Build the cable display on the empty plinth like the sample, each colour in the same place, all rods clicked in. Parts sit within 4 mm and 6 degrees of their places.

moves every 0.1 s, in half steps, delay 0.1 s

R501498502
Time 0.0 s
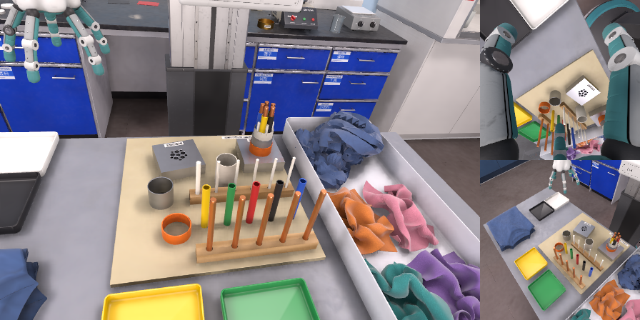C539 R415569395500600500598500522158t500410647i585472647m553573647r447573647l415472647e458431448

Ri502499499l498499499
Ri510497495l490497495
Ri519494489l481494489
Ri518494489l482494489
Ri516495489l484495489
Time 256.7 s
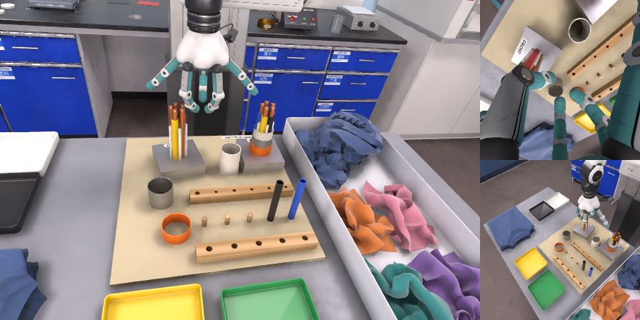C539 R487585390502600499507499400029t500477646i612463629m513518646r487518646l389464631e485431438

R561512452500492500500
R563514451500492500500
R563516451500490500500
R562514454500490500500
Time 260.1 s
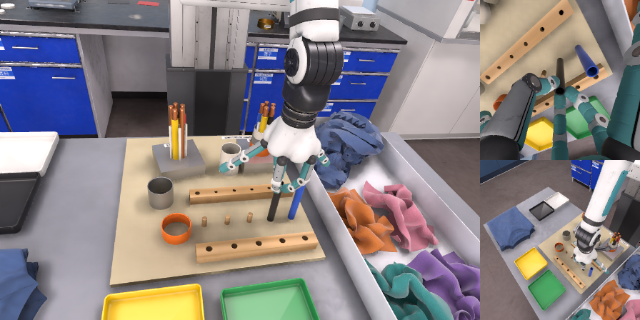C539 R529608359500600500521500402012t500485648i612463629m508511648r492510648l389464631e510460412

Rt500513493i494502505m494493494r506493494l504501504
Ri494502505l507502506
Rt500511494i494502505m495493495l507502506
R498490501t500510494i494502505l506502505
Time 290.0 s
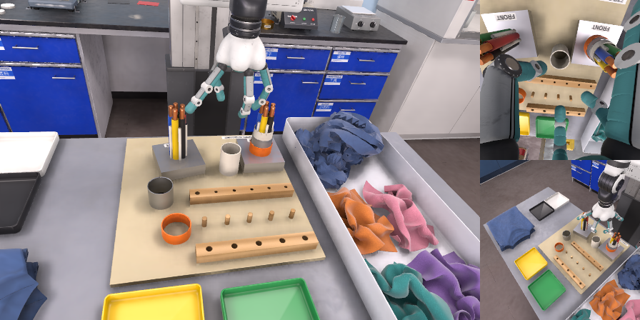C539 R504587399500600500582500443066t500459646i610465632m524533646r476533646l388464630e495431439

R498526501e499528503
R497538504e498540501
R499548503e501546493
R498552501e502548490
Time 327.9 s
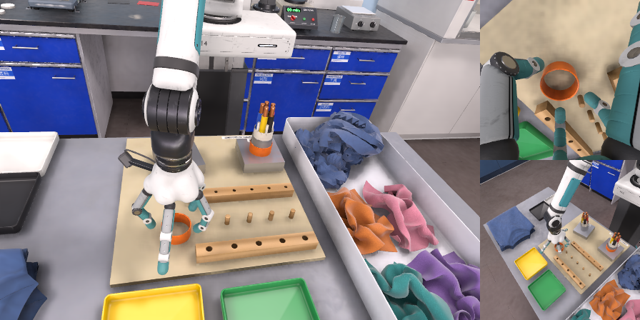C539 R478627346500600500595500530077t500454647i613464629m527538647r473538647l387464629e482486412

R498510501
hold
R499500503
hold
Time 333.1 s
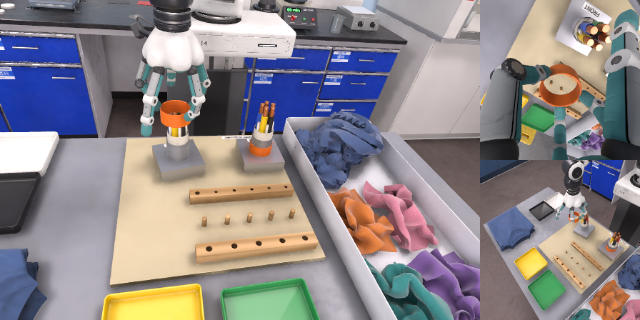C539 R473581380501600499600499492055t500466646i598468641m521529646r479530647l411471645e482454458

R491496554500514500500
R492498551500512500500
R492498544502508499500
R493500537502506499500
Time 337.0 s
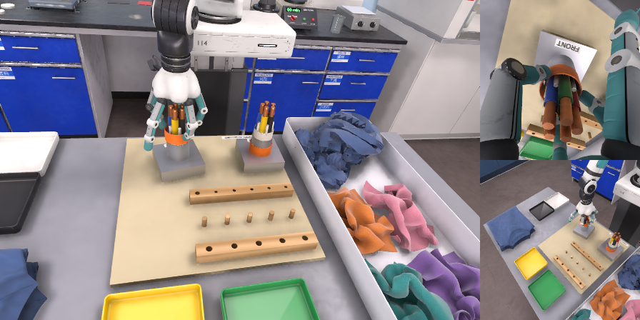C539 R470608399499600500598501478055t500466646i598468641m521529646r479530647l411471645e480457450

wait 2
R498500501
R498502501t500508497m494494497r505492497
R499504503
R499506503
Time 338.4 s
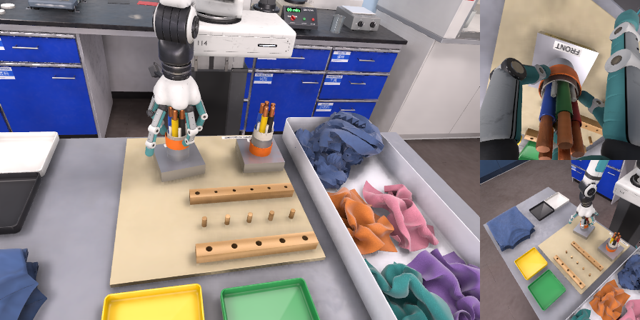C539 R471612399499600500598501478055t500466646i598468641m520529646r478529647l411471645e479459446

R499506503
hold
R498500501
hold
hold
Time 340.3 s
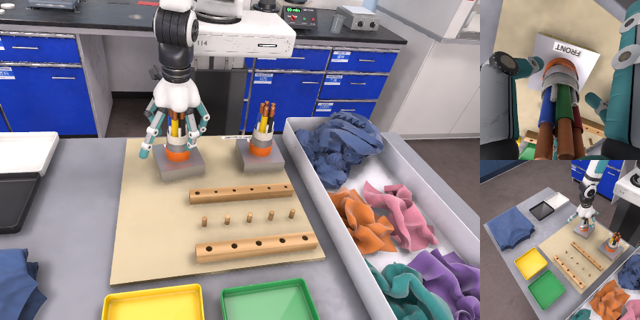C539 R470613399499600500598501478080t500453647i607465635m528539646r472539647l393465634e479460444

R498490501i504499496
R498486501i503499498
R499486503
R498490501i504499496
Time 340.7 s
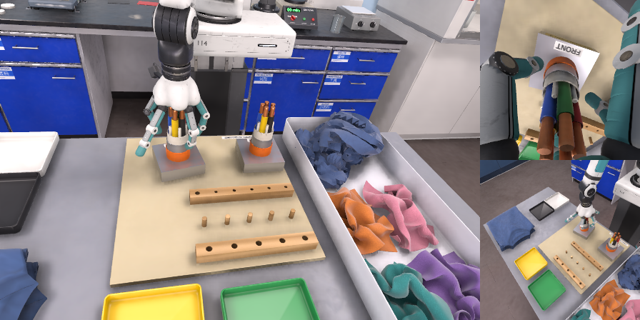C539 R470612399499600500598501478080t500452647i609465633m528539646r472539647l387463629e479459446

Ri503499497
R498498501
hold
hold
R498492501
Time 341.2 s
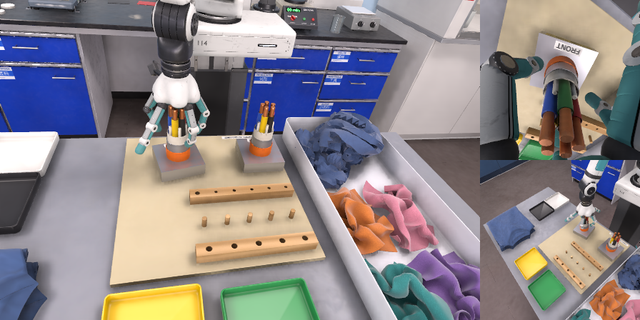C539 R470611399499600500598501478080t500452647i612464629m528539646r472539647l387463629e479459447

R500482500
R501472502
R501464502
R501452502
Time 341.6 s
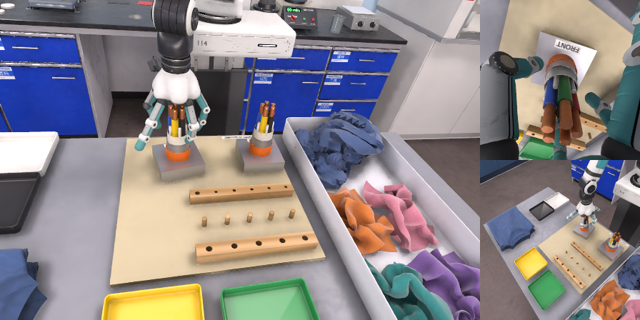C539 R470607399499600500598501478080t500452647i613464629m528539646r472539647l387463629e480457450

R501442502
R502434504
R502430504
R499426498
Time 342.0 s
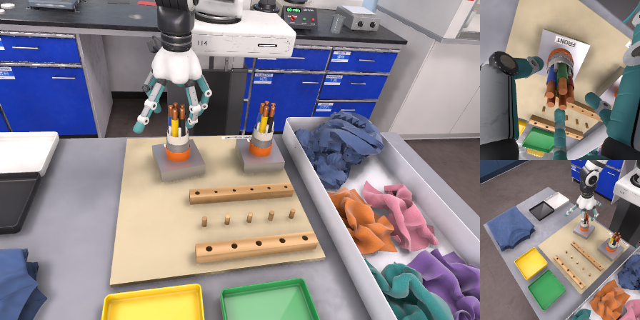C539 R471595399499600500598501478080t500452647i613464629m528539646r472539647l388463629e482453462

R493424490
R485434474
R477448458
R469464446
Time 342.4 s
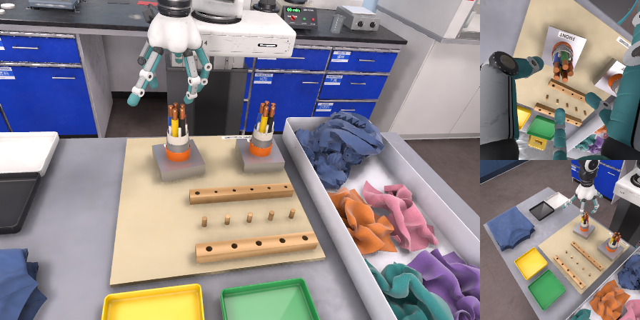C539 R470580397499600499598501478080t500452647i613464629m528539646r472539647l388463629e484451473

R466478439
R466486434
R464490431
R463490433
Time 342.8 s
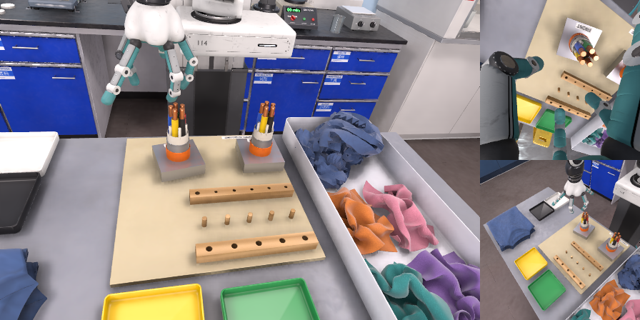C539 R463574384500600500598501478080t500452647i613464629m528539646r472539647l388463629e481453465

R466490439
R468490444
R473490449
R474490457
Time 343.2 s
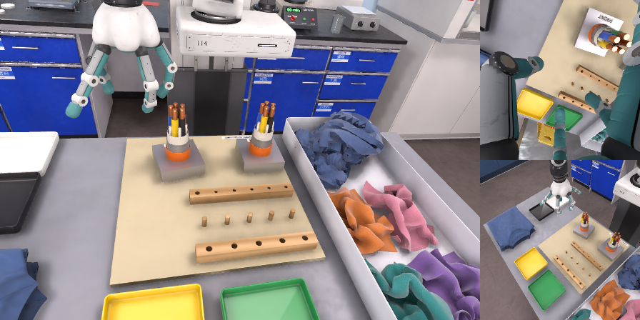C539 R456572370500600500598501478080t500452647i613464629m528539646r472539647l388463629e478456453

R478492464
R481494469
R486496476
R490496485
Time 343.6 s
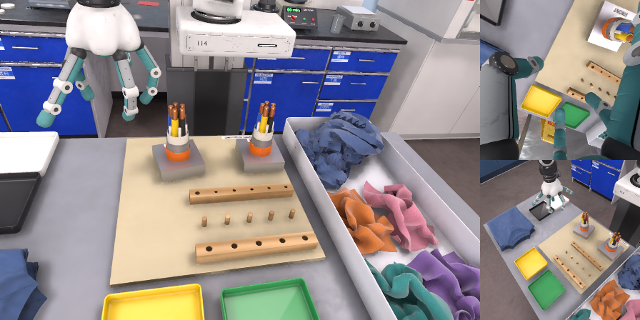C539 R451571361500600500598501478080t500452647i613464629m528539646r472539647l388463629e475459447

R492498493
R494498496
R498498501
R501498502
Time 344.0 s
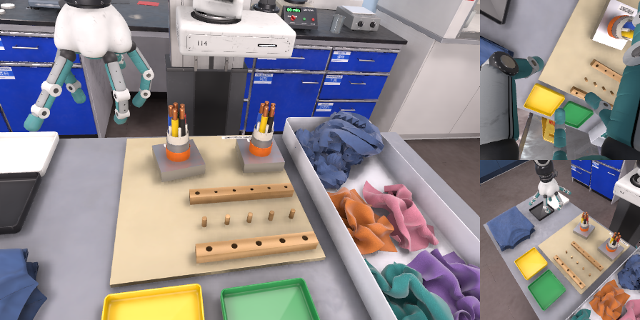C539 R449570358499600500598501478080t500452647i613464629m528539646r472539647l388463629e474460445

hold
hold
hold
hold
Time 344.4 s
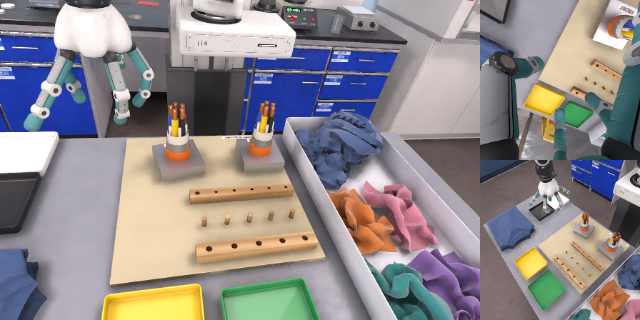C539 R449570358499600500598501478080t500452647i613464629m528539646r472539647l388463629e474460445

hold
hold
hold
hold
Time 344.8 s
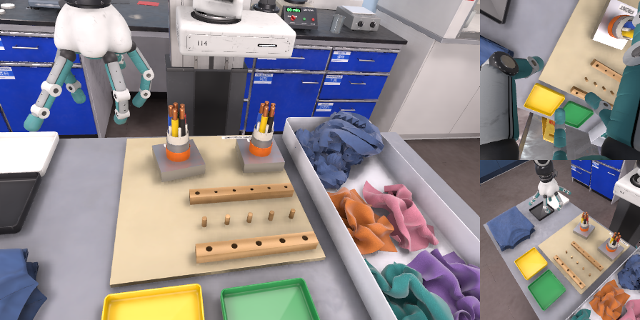C539 R449570358499600500598501478080t500452647i613464629m528539646r472539647l388463629e474460445

hold
hold
hold
hold
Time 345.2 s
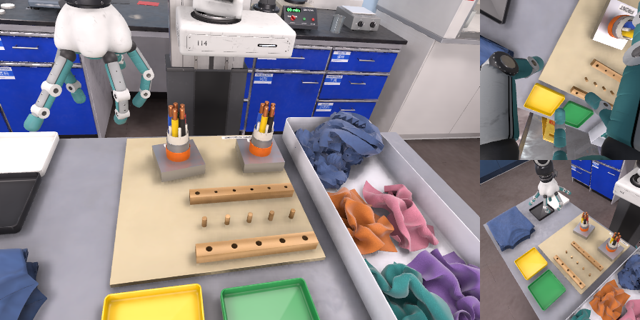C539 R449570358499600500598501478080t500452647i613464629m528539646r472539647l388463629e474460445

done
